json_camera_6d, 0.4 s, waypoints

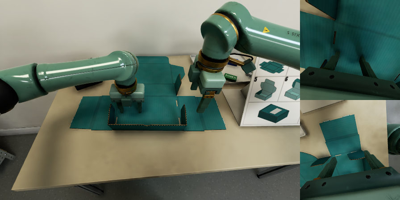R 150 -9 440, 0 65 76, 0 76 -65, 85. L -75 38 543, 0 64 77, 100 0 0, 60. Base. Head 0 50. Camera 455, 0 -64 -77
{"right": {"position": [0.150, -0.009, 0.440], "rotation": [1.000, 0.003, 0.002, -0.001, 0.761, -0.649], "gripper": 0.085}, "left": {"position": [-0.075, 0.038, 0.543], "rotation": [0.000, -0.769, 0.640, 1.000, 0.000, 0.000], "gripper": 0.060}, "base": [0.000, 0.000, 0.000], "head": [0.001, 0.873]}

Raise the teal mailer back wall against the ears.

{"right": {"position": [0.136, -0.056, 0.484], "rotation": [1.000, 0.002, 0.003, 0.000, 0.764, -0.646], "gripper": 0.095}, "left": {"position": [-0.075, 0.046, 0.552], "rotation": [0.002, -0.764, 0.645, 1.000, 0.000, -0.003], "gripper": 0.060}, "base": [0.000, 0.000, 0.000], "head": [0.001, 0.873]}
